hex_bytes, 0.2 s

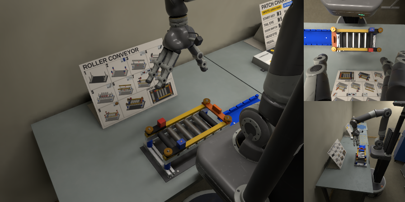R 107 520 711, 14 97 -22, -86 1 -51, 152, tips 0 -93 176, 30 123 159, 0 91 178, -30 125 157. Base. Camera 1635, -1 67 74, 100 1 0

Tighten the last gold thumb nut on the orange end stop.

done
